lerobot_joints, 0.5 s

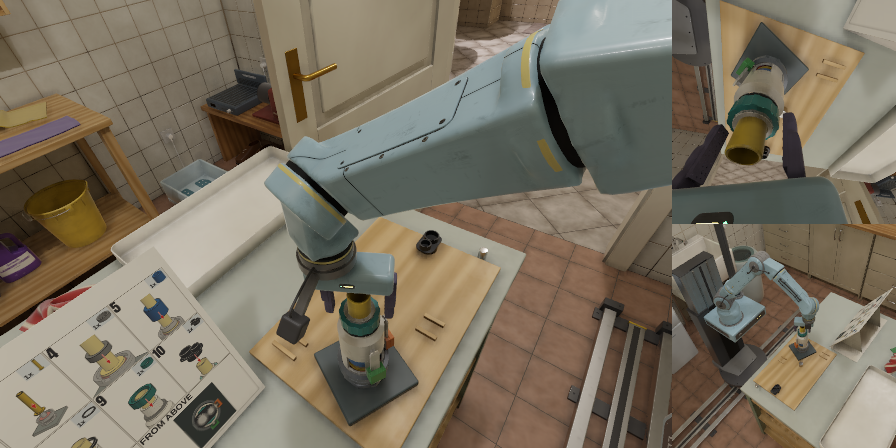R joints -22 37 -17 88 -5 66 45, 608 113 205, 0 1 -100, 88 47 0, 67. Torso joints 555. Camera 411 306 603, 50 -54 -68, -79 -61 -9
{"j1.pos": -22.4, "j2.pos": 37.4, "j3.pos": -17.1, "j4.pos": 88.5, "j5.pos": -4.8, "j6.pos": 65.6, "j7.pos": 45.2, "grip.pos": 94, "t1.pos": 555.5}

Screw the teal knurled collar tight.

{"j1.pos": -18.7, "j2.pos": 35.0, "j3.pos": -8.6, "j4.pos": 90.8, "j5.pos": -10.5, "j6.pos": 63.7, "j7.pos": 20.6, "grip.pos": 94, "t1.pos": 555.5}
